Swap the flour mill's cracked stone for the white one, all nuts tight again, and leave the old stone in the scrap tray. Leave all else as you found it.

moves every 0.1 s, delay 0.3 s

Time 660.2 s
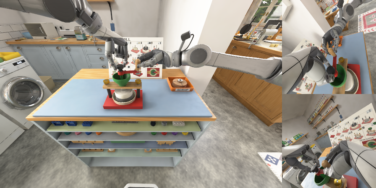C539 R498540356407531479478501598017t515530634i526563636m507563635r488546560e627535304 L477540350500600500414500450015t515471634i516428635m507452568r488453560e383487286

Rt497525492 L501500499498546500500t500490497e519524540
Rt497525492 L501500499498547500500t500490497
Rt497525492 L501500499499547500500t500490497e532518539
Rt497525492 L500500499499538500500t500490498
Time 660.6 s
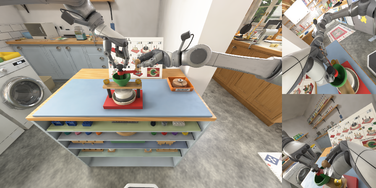C539 R498540356407531479478501598017t515530634i526563635m507563635r488546560e627534303 L477540350500600501401500513015t515471634i516428635m507452568r488453560e387497299

Rt497525492 L500499498499526501500t500490498
Rt496525492 L500499498499514501500t500490498
Rt496525492 L500500498t500491498
Rt496525492m500492497 Lt499494499i501507499
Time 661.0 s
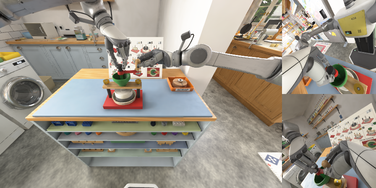C539 R498540356407531479478501598017t515530634i526563635m507563635r488546560e627534303 L477540350500600500421500562015t515471634i516428635m507452568r488453560e396503311

Rt496525492 Lt499496499i501505499m500500501r501501501
Rt496525492 Lt499496499m500500502r501501502
Rt496525492 Lt500498500i501502500m500500501r500500501
Rt496525492 Lt500499500i499500500m500500499r499499499
Rt497525492 Lt500501500i500499500
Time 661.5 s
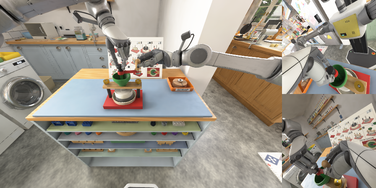C539 R498540356407531479478501598017t515530634i526563635m507564635r488546560e627534303 L477540350500600500424500565016t515472634i516428635m507452569r489454561e398503312

Rt497525492
Rt497525492 Lt500501500i500499500
Rt497525492 Lt500502500i500498500
Rt497525492 Lt500504500i500496500
Rt497525492 Lm500500502r500501502
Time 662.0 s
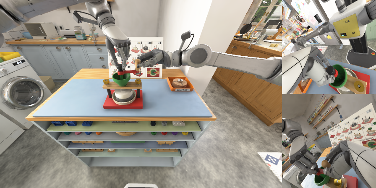C539 R498540356407531479478501598017t515530634i526563635m507564635r488546560e627534303 L477540350500600499424500565018t515473634i516426636m507452568r488453560e398503312

Rt497525492 Li500497500m500501506r501503506
Rt497525492 Lm500502508r501503507
Rt497525492 Lm500501508r501502507
Rt497525492 Lm500500506r500501505
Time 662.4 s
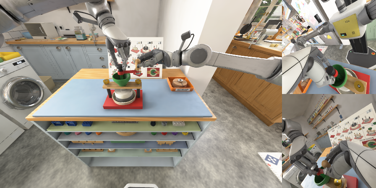C539 R498540356407531479478501598017t515530634i526563635m507564635r488546560e627534303 L477541350500600499424500565023t514476634i516422636m507452571r489454563e398503312

Rt497525492 L500499498500496500500m500500502
Rt497525492 L500499498500490500500m500499502r500500502
Rt497525492 L499499499500477500500e485493485
Rt497525492 L499499499500464500500
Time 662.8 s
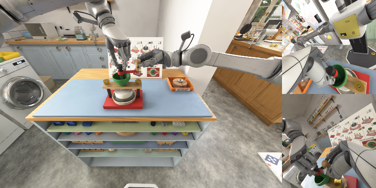C539 R498540356407531479478501598017t515530634i526563635m507564635r488546560e627534303 L477541350499600499423500563023t514477634i516421636m507454579r489457570e397503312

Rt497525492 L499498498501456500500e474484468
Rt497525492 L499498498501454499500
Rt497525492 L499498498501454499500e481478464
Rt497525492 L500499498501454499500
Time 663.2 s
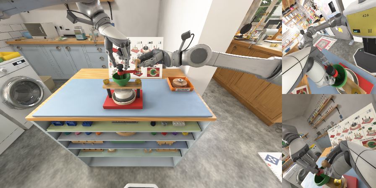C539 R498540355407531479478501598017t515530634i526563635m507564635r488546560e627534303 L477541350499600499403499524024t514477634i516421636m507453580r489457571e389498303

Rt497525492m499492496 L500498498501453500500
Rt497525492 L500499499502454500500e504471469
Rt497525492 L501498499502454500500
Rt497525492 L501498498502454500500
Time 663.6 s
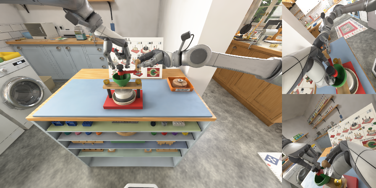C539 R498540356407531479478501598017t515530634i526563635m507564635r488546560e627535304 L477541350499600498409499459024t514477634i516421636m507453580r489457571e384489288

Rt497525492 L501498498501454500500e525470484
Rt497525492 L500499498501454500500
Rt497525492 L500499499501453501500
Rt497525492 L500499499502454501500e540479505
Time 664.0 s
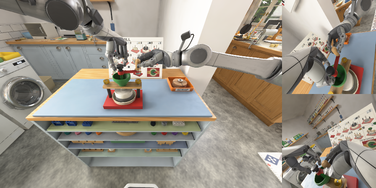C539 R498540356407531479478501598016t515530634i526563635m507563635r488546560e627535304 L477540350501600498453499412024t514477634i516421636m507453580r489457571e390477279

Rt497525492 L501499499502462501500
Rt497525492 L501499499501474501500
Rt497525492 L499499498500486501500
Rt497525492 L499499498
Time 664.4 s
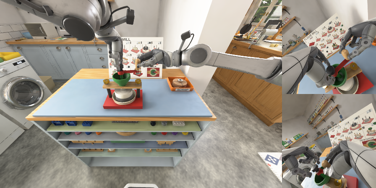C539 R498540356407531479478501598016t515530634i526563635m507563635r488546560e627535304 L477540350502600500512500401024t514477634i516421636m507453580r489457571e404468279

Rt497525492
Rt497525492
Rt497525492 Li500501500
Rt497525492 Lt500496500i500505500
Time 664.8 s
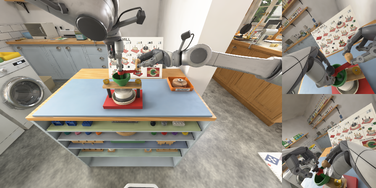C539 R498540356407531479478501598016t515530634i526563635m507563635r488546560e627535304 L477540350501600500525500403024t514477634i516421636m507453580r489457571e408466279

Rt497525492 Li500506500
Rt497525492 Lt501496500i500506500
Rt497525492 Lt500496500i500506500
Rt497525492 Li500501499
Rt497525492 Lt500501500i500503499
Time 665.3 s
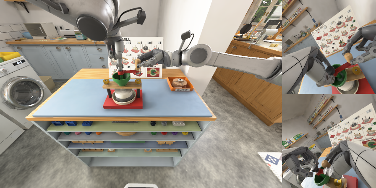C539 R498540356407531479478501598016t515530634i526563635m507563635r488546560e627535304 L477540350501600500524500403018t515473634i516426636m507453580r489457571e408466279

Rt497525492 Lt500495499i501509498m500500499r500500499
Rt497525492 Lt501489497i502515497m500500496r500500497
Rt497525492 Lt501484496i502517496
Rt497525492 Lt501484496m500500497r500500497
Rt497525492 Lt501484496m500500497r500500497
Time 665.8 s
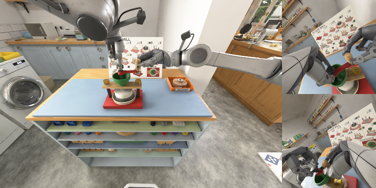C539 R498540356407531479478501598016t515530634i526563635m507563635r488546560e627535304 L477540350501600500524500403015t515472634i516429635m507453578r489456570e408466279

Rt497525492 L499499499500502500500t501484496m500500497r500500497
Rt497525492 L499500499500504500500t501484496m500500497r500500497
Rt497525492 L499500499500509500500t501485496m500500497r500499497
Rt497525492 L499500499500515500500t501485496m500500497r500499497
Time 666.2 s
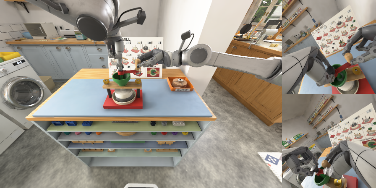C539 R498540356407531479478501598016t515530634i526563635m507563635r488546560e627535304 L477540350501600500524500403015t515471634i516429636m507452574r489456566e408466279

Rt497525492 L499500499500518500500t501485496m500500497r500499497
Rt497525492 L499500499500519499500t501485496m500500497r500499498
Rt497525492 L500500498500519499500t501485496i503516495m500499497
Rt497525492 L499500499500519499500t501485496r500498499
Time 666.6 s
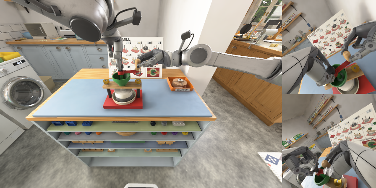C539 R498540356407531479478501598016t515530634i526563635m507563635r488546560e627535304 L477540350500600500506500400014t515471634i516429636m507452570r489455562e402469279

Rt497525492 L499499499500519500500t501485496
Rt497525492 L499500499500519500500t501485496e486510502
Rt497525492 L500500499500519499500t501485496
Rt497525492 L500500499500518499500t501485496
